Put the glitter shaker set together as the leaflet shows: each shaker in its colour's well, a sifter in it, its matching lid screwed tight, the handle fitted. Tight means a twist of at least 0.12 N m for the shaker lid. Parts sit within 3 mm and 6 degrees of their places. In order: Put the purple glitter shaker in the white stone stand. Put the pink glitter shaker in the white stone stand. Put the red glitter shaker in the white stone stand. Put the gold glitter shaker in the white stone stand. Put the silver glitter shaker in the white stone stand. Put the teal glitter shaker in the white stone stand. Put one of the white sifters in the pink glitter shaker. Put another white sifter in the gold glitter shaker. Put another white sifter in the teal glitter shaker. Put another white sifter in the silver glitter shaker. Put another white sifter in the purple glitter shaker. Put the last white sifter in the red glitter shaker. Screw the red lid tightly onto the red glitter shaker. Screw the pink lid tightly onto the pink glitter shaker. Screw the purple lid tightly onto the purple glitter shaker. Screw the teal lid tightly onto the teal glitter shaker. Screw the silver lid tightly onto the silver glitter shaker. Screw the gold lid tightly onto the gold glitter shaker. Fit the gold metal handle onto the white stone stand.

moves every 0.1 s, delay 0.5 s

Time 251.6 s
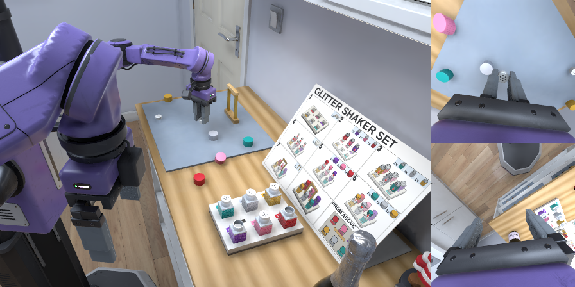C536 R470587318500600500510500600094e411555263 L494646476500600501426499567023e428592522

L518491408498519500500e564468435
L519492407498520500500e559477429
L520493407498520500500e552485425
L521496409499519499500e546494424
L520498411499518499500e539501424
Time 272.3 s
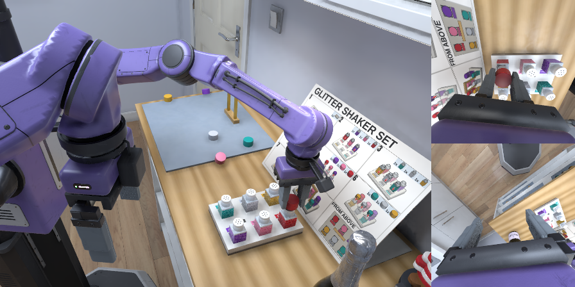C536 R470587318500600500510500600094e410555263 L550641378500600501401500487034e484572427

L499508501500486500500e497496493
L499509500500486500500e494494487
L500510501500486499500e491491482
L501509500500486499500e491495481
L501506501e493496485
L500505501500497500500
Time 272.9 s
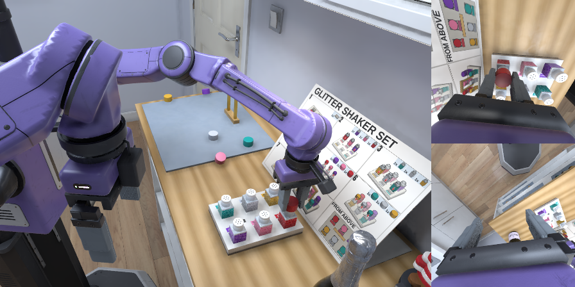C536 R470587318500600500510500600094e411555263 L550644378500600501403500475034e484573427

L500504500500514500500
L500504500500533500500
L500505500500552500500
L500505501500565500500
L500505501500573500500
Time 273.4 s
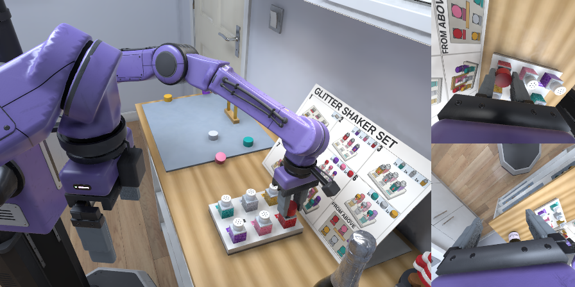C536 R470587318500600500510500600094e411555263 L550647378500600500409500458034e481570421

L501504501500577500500
L501504501500578500500
L501504501500578500500
L501504501500578500500e506506510
L501504501500578500500e506507510
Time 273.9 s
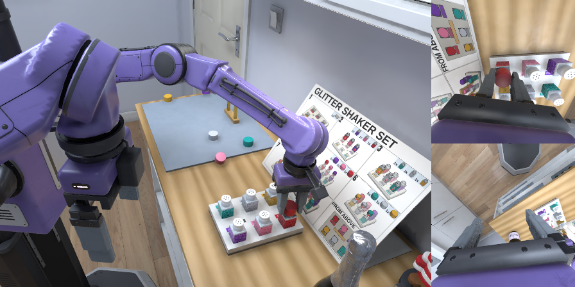C536 R470587318500600500510500600094e410555263 L550647378500600500401500511034e481571422

L501504501500578500500e506508512
L502504501500578500500
L502503501500578500500
L502503500500578500500
L502503500500578500500
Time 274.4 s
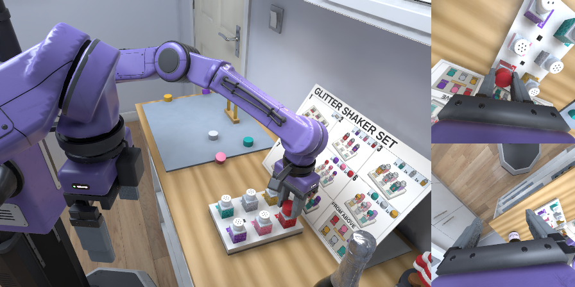C536 R470587318500600500510500600094e410555263 L549647378500600500460500592034e483572426

L502503500500578500500
L502503499500578500500e503511506
L502503499500578500500
L502503499500578500500
L502504499499577500500
